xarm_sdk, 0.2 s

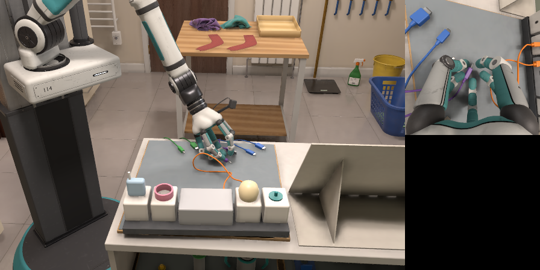R 618 279 891, 63 10 -77, -8 -98 -20, 32, tips 0 -23 147, 22 -7 147, 14 19 147, -15 21 146, -24 -8 146. Base. Camera 1299 -414 1560, -64 56 -53, 67 75 0
arm.set_servo_cartesian([618.0, 279.2, 891.5, -165.4, -37.5, -13.8])
arm.set_gripper_position(174)
arm.move_thumb(0.0, -23.2, 146.6)
arm.move_index(22.5, -7.0, 147.0)
arm.move_middle(14.3, 19.1, 147.0)
arm.move_ring(-15.1, 20.8, 146.4)
arm.move_little(-23.8, -7.7, 146.5)
base.move(0.0, 0.0, 0.0)

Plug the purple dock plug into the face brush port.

arm.set_servo_cartesian([618.2, 280.1, 885.3, -165.4, -37.6, -13.8])
arm.set_gripper_position(127)
arm.move_thumb(0.0, -18.1, 146.6)
arm.move_index(17.0, -5.5, 147.0)
arm.move_middle(10.7, 14.5, 147.0)
arm.move_ring(-12.1, 16.8, 146.4)
arm.move_little(-18.8, -6.2, 146.5)
base.move(0.1, 0.0, 0.0)
